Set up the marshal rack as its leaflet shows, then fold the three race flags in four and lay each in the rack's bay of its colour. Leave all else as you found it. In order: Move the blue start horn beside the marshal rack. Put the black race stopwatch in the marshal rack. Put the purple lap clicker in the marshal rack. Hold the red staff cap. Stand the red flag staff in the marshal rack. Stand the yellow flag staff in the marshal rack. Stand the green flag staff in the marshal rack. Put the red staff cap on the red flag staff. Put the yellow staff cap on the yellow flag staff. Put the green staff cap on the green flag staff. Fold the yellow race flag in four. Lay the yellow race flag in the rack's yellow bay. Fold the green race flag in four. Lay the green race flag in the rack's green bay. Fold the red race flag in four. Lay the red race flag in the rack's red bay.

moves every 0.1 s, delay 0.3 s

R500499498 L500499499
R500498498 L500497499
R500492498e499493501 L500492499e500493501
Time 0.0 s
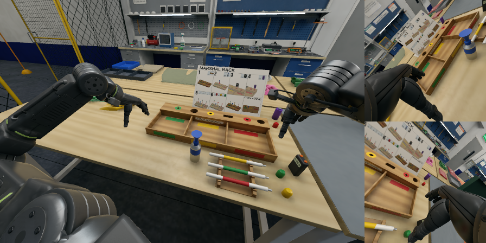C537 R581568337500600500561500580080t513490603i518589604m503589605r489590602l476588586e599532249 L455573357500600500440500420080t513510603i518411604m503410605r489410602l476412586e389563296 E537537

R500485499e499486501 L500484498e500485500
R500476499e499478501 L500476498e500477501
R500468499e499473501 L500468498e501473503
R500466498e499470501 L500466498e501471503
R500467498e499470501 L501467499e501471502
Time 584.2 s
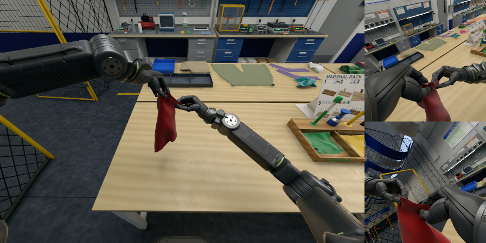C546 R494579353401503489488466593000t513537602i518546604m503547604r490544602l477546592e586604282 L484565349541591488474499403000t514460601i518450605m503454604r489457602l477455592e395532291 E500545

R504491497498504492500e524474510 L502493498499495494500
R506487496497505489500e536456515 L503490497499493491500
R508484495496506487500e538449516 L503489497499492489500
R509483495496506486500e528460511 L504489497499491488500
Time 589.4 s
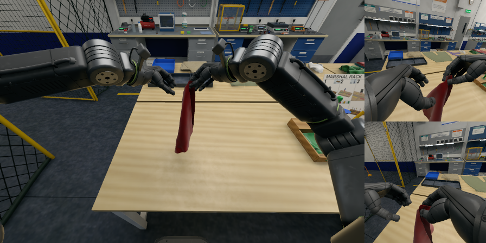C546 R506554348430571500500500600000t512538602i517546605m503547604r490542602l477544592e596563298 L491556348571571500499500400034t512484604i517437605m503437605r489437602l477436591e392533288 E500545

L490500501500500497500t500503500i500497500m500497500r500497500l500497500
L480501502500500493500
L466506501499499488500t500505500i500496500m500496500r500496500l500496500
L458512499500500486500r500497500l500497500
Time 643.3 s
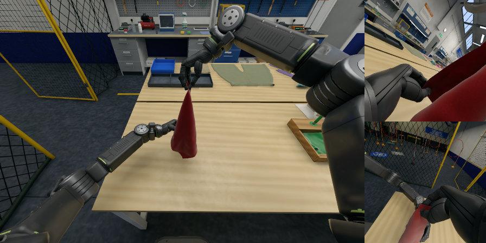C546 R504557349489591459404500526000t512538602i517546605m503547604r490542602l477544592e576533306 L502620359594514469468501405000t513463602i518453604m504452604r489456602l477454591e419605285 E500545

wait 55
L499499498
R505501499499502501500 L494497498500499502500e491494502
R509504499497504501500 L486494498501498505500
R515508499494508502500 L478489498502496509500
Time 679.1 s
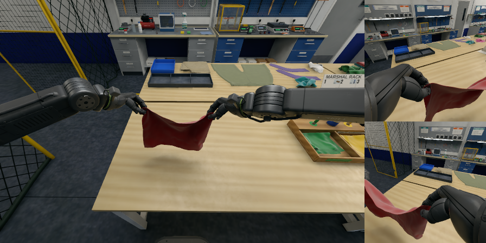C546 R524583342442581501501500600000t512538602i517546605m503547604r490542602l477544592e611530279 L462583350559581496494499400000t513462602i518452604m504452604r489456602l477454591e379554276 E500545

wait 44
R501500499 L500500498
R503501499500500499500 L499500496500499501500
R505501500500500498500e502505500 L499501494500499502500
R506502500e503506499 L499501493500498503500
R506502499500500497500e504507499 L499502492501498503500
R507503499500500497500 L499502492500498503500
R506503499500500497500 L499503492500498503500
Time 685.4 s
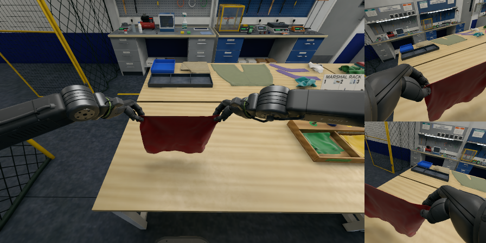C546 R530587343450586500501500600000t512538602i517546605m503547604r490542602l477544592e613533277 L460586343550587499500500400000t513462602i518452604m504452604r489456602l477454591e378554273 E500545

hold
hold
hold
hold
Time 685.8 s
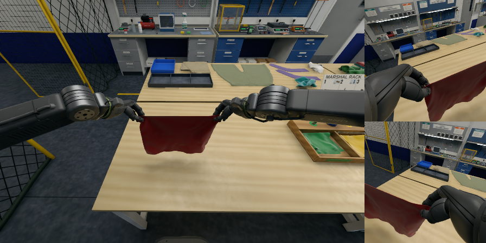C546 R530587343450586500501500600000t512538602i517546605m503547604r490542602l477544592e613533277 L460586343550587499500499400000t513462602i518452604m504452604r489456602l477454591e378554273 E500545

hold
hold
hold
hold
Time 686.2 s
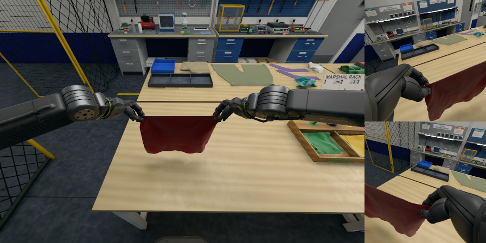C546 R530587343450586500501500600000t512538602i517546605m503547604r490542602l477544592e613533277 L460586343550587499500499400000t513462602i518452604m504452604r489456602l477454591e378554273 E500545

hold
hold
hold
hold
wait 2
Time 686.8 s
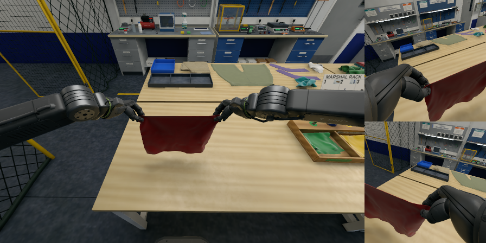C546 R530587343450586500501500600000t512538602i517546605m503547604r490542602l477544592e613533277 L460586343550587499500499400000t513462602i518452604m504452604r489456602l477454591e378554273 E500545

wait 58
R500502494500500502500 L500498493501500501500
R500505489500500504500 L501497487501500503500
R501508481501500506500 L502495478500500505500
R501509476501500509500 L502493471500500507500
R502510473501500510500 L503492467500500508500
R503511472500499511500 L503492467500500508500
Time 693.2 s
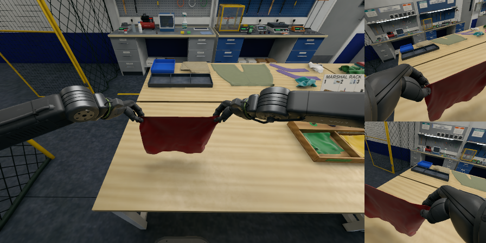C546 R530588341448585500501501600000t512538602i517546605m503547604r490542602l477544592e615535276 L460586341548588500500500400000t513462602i518452604m504452604r489456602l477454591e377554272 E500545

R503511472500499511500 L503494472500500507500e500492498
R502512473500500511500 L502495478500500505500
R501510477500500509500 L501497486500500503500
R500508482500500507500
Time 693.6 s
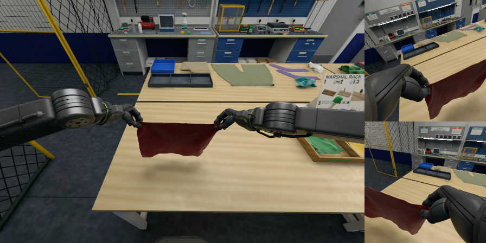C546 R530591333439579501500500600000t512538602i517546605m503547604r490542602l477544592e620542269 L461584332541591500500500400000t513462602i518452604m504452604r489456602l477454591e376552270 E500545

hold
hold
hold
hold
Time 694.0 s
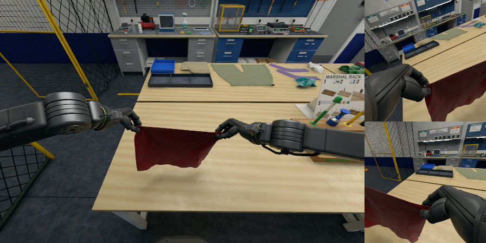C546 R530594327432573501501499600000t512538602i517546605m503547604r490542602l477544592e622547264 L461583328538593501500501400000t513462602i518452604m504452604r489456602l477454591e376551269 E500545

hold
hold
hold
hold
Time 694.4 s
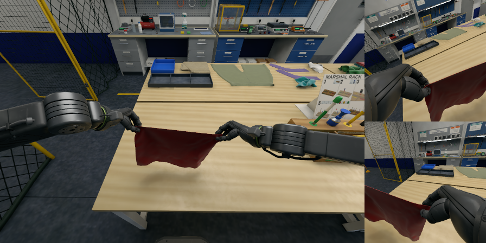C546 R530594326431572501500500600000t512538602i517546605m503547604r490542602l477544592e623547263 L461583327538593500500500400000t513462602i518452604m504452604r489456602l477454591e376551269 E500545

hold
hold
hold
hold
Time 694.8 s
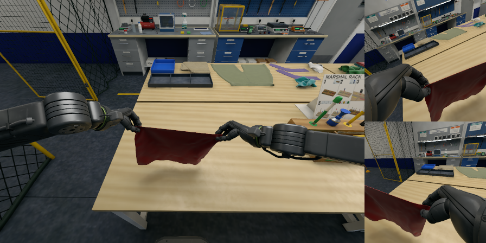C546 R530594326431572501500500600000t512538602i517546605m503547604r490542602l477544592e623547263 L461583327538593500500500400000t513462602i518452604m504452604r489456602l477454591e376551269 E500545

hold
hold
hold
hold
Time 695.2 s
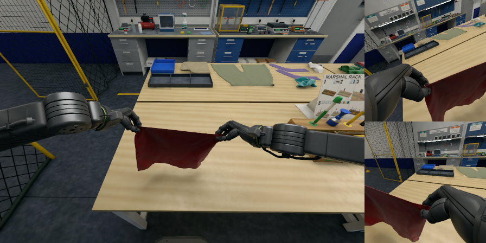C546 R530594326431572501500500600000t512538602i517546605m503547604r490542602l477544592e623547263 L461583327538593500500500400000t513462602i518452604m504452604r489456602l477454591e376551269 E500545

hold
hold
hold
hold
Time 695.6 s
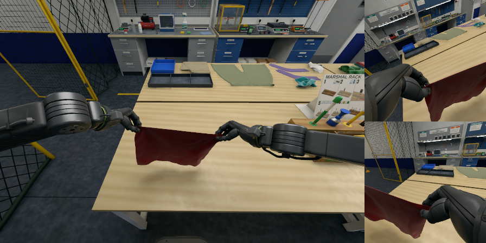C546 R530594326431572501500500600000t512538602i517546605m503547604r490542602l477544592e623547263 L461583327538593500500500400000t513462602i518452604m504452604r489456602l477454591e376551269 E500545

hold
hold
hold
hold
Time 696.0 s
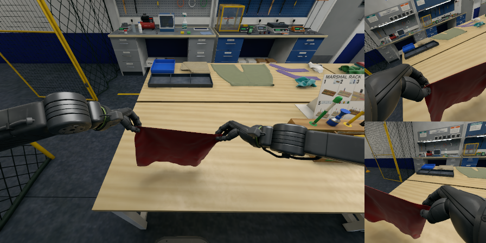C546 R530594326431572501500500600000t512538602i517546605m503547604r490542602l477544592e623547263 L461583327538593500500500400000t513462602i518452604m504452604r489456602l477454591e376551269 E500545

hold
hold
hold
hold
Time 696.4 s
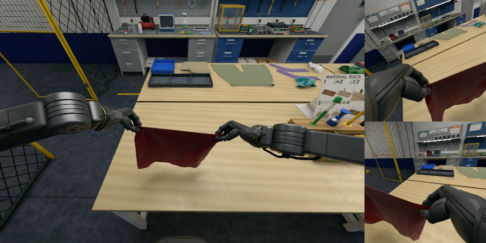C546 R530594326431572501500500600000t512538602i517546605m503547604r490542602l477544592e623547263 L461583327538593500500500400000t513462602i518452604m504452604r489456602l477454591e376551269 E500545

hold
hold
hold
hold
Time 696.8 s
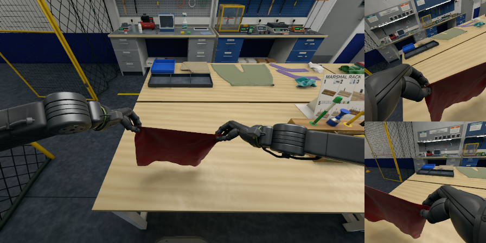C546 R530594326431572501500500600000t512538602i517546605m503547604r490542602l477544592e623547263 L461583327538593500500500400000t513462602i518452604m504452604r489456602l477454591e376551269 E500545

hold
hold
hold
hold
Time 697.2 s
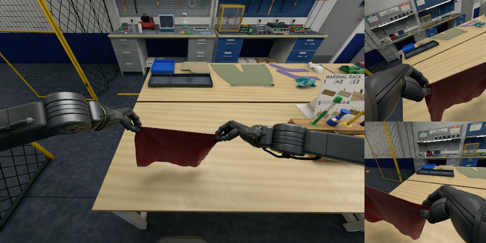C546 R530594326431572501500500600000t512538602i517546605m503547604r490542602l477544592e623547263 L461583327538593500500500400000t513462602i518452604m504452604r489456602l477454591e376551269 E500545

hold
hold
hold
hold
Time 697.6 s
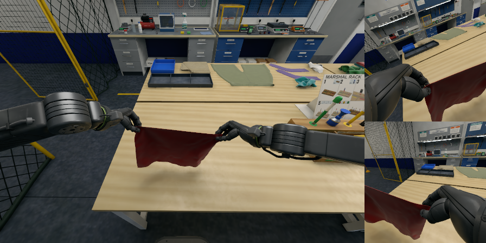C546 R530594326431572501500500600000t512538602i517546605m503547604r490542602l477544592e623547263 L461583327538593500500500400000t513462602i518452604m504452604r489456602l477454591e376551269 E500545

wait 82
R501499500 L500499500
R500497505500500499500 L499500506500500499500
R500495512500500498500 L499501513500500498500
R500493522500500496500 L497503521500500497500
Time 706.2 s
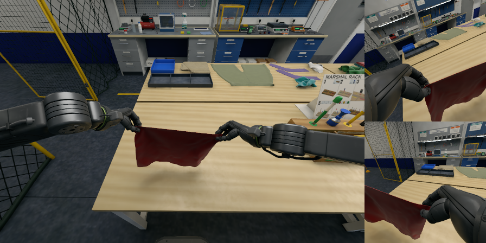C546 R530594326431572501500500600000t512538602i517546605m503547604r490542602l477544592e623547263 L461583328538593500500500400000t513462602i518452604m504452604r489456602l477454591e376551269 E500545

R500492529500500494500 L497505527500500495500
R500492534500500493500 L497506532500500494500
R499492535500500493500 L498507534500500494500
R499493536500500493500 L498507535500500494500
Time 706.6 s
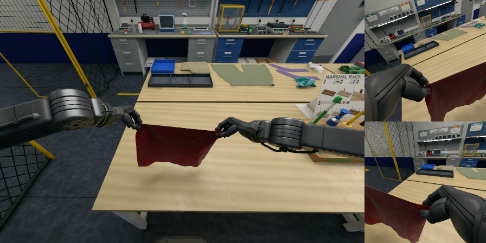C546 R530592332433575500500500600000t512538602i517546605m503547604r490542602l477544592e621545268 L461584333540592500500500400000t513462602i518452604m504452604r489456602l477454591e377552271 E500545

R498494536500500493500 L499506535500500494500
R498494536500500493500e478481527 L499505536501500494500
R498494536501500493500e477481526 L499505536501499494500
R499495536501501493500 L499505536501499495500
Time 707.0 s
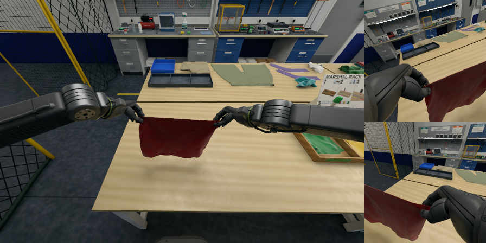C546 R530591343440580499500501600000t512538602i517546605m503547604r490542602l477544592e615539276 L460587344546589499499499400000t513462602i518452604m504452604r489456602l477454591e379554275 E500545

R499496537502501494500 L500506536501499495500e513503519
R501499540 L501505539502500497500e515502521
R501500542503500498500 L501506543503500498500e519503525
R501502544503500500500 L500507545504500499500e521504526
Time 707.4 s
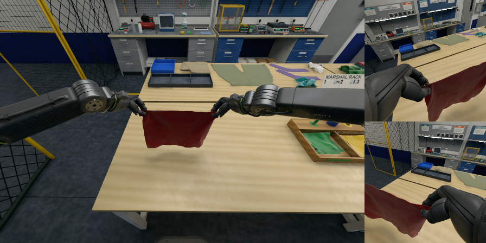C546 R530590355446584500500500600000t512538602i517546605m503547604r490542602l477544592e608534284 L460588356551586499500499400000t513462602i518452604m504452604r489456602l477454591e382555280 E500545

R500503544504500500500 L499509546504499500500
R500504541504501500500 L499509542504499500500
R500505535504501500500 L500509536504499500500
R500507525505501500500e485507515 L500510527504500500500
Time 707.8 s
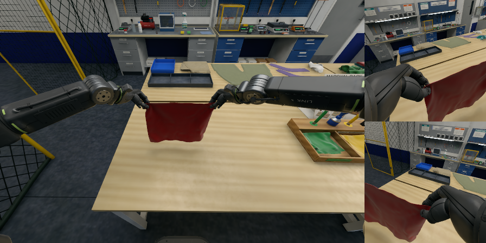C546 R530590369447585501500498600000t512538602i517546605m503547604r490542602l477544592e601533290 L460590370553585501499502400000t513462602i518452604m504452604r489456602l477454591e388556287 E500545

R500511514505500500500e491506509 L500512517505500500500
R500519500506500500500e501514503 L500520503506500500500
R500527488507500500500e510526498 L500526491507499500500
R500527478506500500500 L500529481506499500500
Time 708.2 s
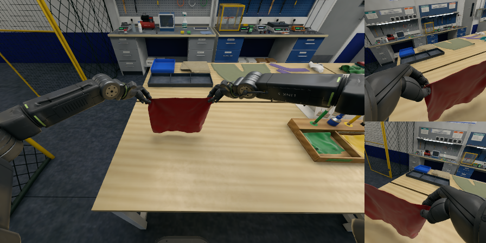C546 R530592379447585505500494600000t512538602i517546605m503547604r490542602l477544592e597536295 L460594380553585504499505400000t513462603i518452604m504452604r489456602l477454591e393558292 E500545

R500523473505500501500 L501526474505500500500
R500516469 L501520469
R499513466 L501515465
R499514464500500500500 L500512463
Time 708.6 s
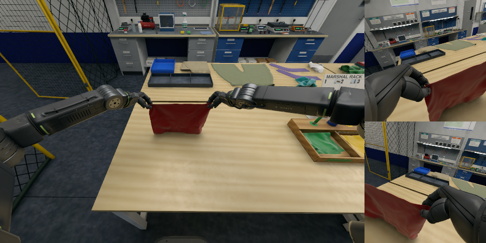C546 R530600375447584511500487599000t512538602i517546605m503547604r490542602l477544592e601544293 L460602377553584510500512401000t513462603i518452604m504452604r489456602l477454591e390562289 E500545

R499517463 L499513463
R499519464499500500500 L499515465
R500520467 L500517467499500500500
R500522469498500500500 L500519469498500500500
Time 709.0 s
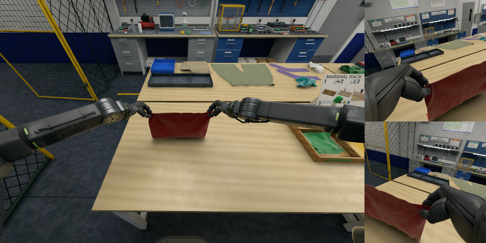C546 R529605364447584512500486599000t512538602i517546605m503547604r490542602l477544592e607550288 L460607366553584511500513401000t513462603i518452604m504452604r489456602l477454591e385565282 E500545

R500524470 L501522470
R499525471498500500500 L501524471498500500500
R500526472498500500500 L502526472498500500500
R501528474497500500500 L502527473497500500500
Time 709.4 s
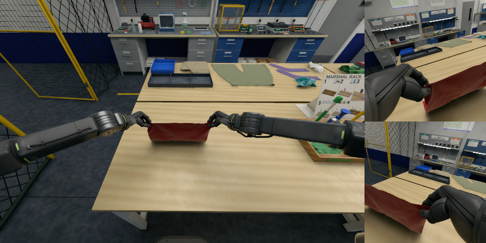C546 R529612354447584511500488599000t512538602i517546605m503547604r490542602l477544592e611556284 L460613356552584511500512401000t513462603i518452604m504452604r489456602l477454591e382568277 E500545

R502529475496499500500e503512494 L501528474496501500500e498507492
R502531476495499500500 L501528475495501500500e498506493
R501531476494500501500 L500528477494501500500e499505495
R501532477494500500500e501520493 L500528478494500500500
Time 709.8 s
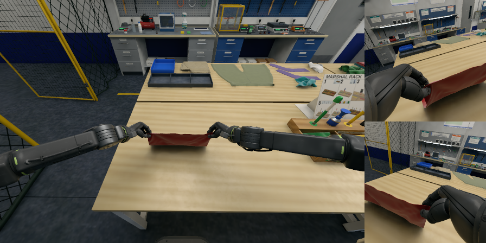C546 R529621346447585508500490600000t512538602i517546605m503547604r490542602l477544592e613562281 L460622348552585508500510400000t513462603i518452604m504452604r489456602l477454591e381572273 E500545

R501531478494500500500e501523491 L500527479494500500500
R501527482495500500500e501521491 L500524481495500500500
R501520486496500500500e501515493 L501519485496500500500
R501512492 L500511490
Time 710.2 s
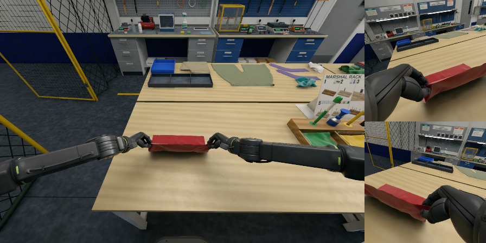C546 R530631339447585503500497600000t512538602i517546605m503547604r490542602l477544592e613567279 L460631341553585503500503400000t513462603i518452604m504452604r489456602l477454591e380574271 E500545

hold
L500501498499500500500
L500500499
hold
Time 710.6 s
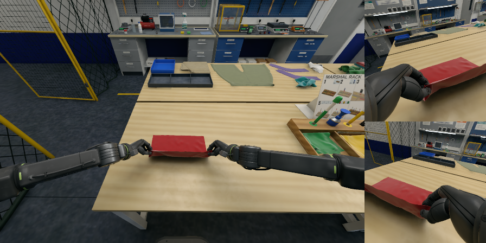C546 R530637336447585500500500600000t512538602i517546605m503547604r490542602l477544592e613571277 L461636337553585500500500400000t513462603i518452604m504452604r489456602l477454591e380576270 E500545

hold
hold
hold
hold
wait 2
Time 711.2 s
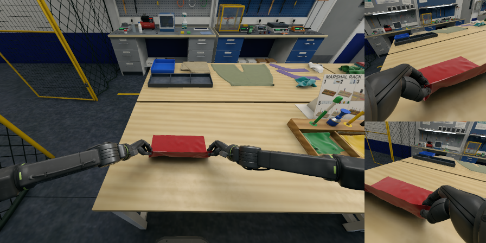C546 R530637336447585500500500600000t512538602i517546605m503547604r490542602l477544592e613571277 L461636337553585499499499400000t513462603i518452604m504452604r489456602l477454591e380576270 E500545

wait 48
R499496502499500499500 L499495502
R498492507498500499500 L498491506499500501500
R497488514497500497500 L497487513497500502500
R496487520496500497500 L497486519495500503500
R495488525495500496500 L498488524495500504500
R495490528495500496500 L499491527495500504500
R495492529495500496500 L498493529496500504500
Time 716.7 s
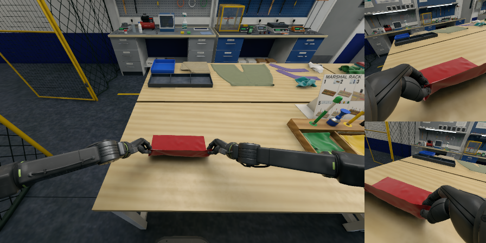C546 R529634339449586497500503600000t512538602i517546605m503547604r490542602l477544592e612569281 L460633341551586497500497400000t513462603i518452604m504452604r489456602l477454591e381573273 E500545

R496494530495500496500 L497496530496500503500
R497497530495500496500 L497498530495500503500
R498501530495500496500 L497501530495500503500
R500505529495500496500 L498504531495500504500e520495526
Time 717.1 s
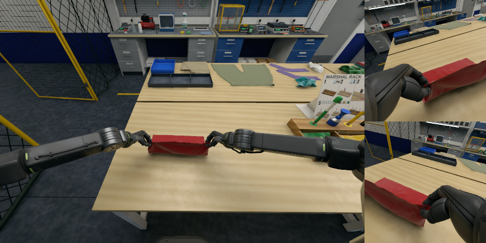C546 R528631348452588492500509600000t512538602i517546605m503547604r490542602l477544592e607564288 L459631349548588492500491400000t513462603i518452604m504452604r489456602l477454591e384571279 E500545

R501508528495499496500 L498507530495500504500
R501510527495499496500e474496521 L499510529495501504500
R500513526495499496500e473498520 L500513527496501504500
R499516525496500496500 L501517525496501504500
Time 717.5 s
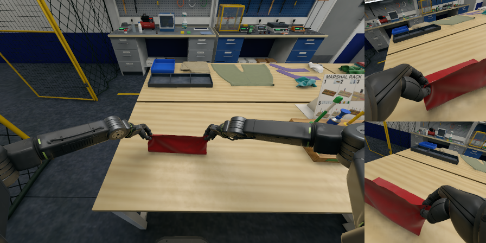C546 R528632357456589487500515599000t512538602i517546605m503547604r490542602l477544592e600561295 L458632358545588487500486401000t513462603i518452604m504452604r489456602l477454591e390570287 E500545

R499520524496500496500 L501520523496500505500
R499522521496500496500 L501522521495500505500
R500524517495499496500 L500524518495500505500
R500525513495499496500 L501526514495501504500
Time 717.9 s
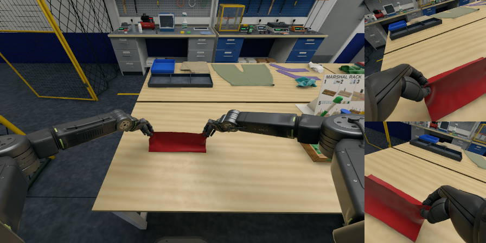C546 R528638366460590481500521598000t512538602i517546605m503547604r490542602l477544592e591562301 L458638368541589481499480402000t513462602i518452604m504452604r489456602l477454591e398571293 E500545

R500525510494499496500 L501526510494501504500
R499523506495499495500 L502524506495501505500
R499519502496499495500 L502521503496501505500
R499514500498499496500 L502515501498501505500
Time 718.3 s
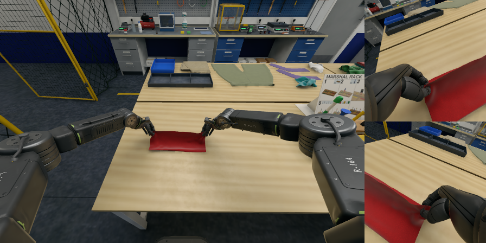C546 R528645371463590476500526597000t512538602i517546605m503547604r490542602l477544592e583567304 L458645372537590476499474403000t513462602i518452604m504452604r489456602l477454591e406575298 E500545

R500508499499499497500 L501509500
R500504499 L501504499
L500501499500500501500
hold
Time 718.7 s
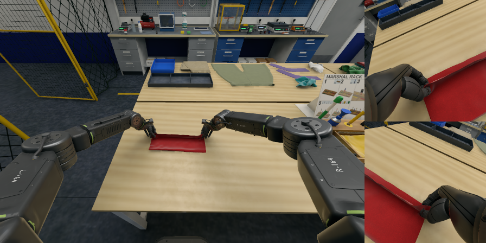C546 R527651372468590471500531595000t512538602i517546605m503547604r490542602l477544592e578570305 L459651374532590471500470405000t513462602i518452604m504452604r489456602l477454591e412578300 E500545

hold
hold
hold
hold
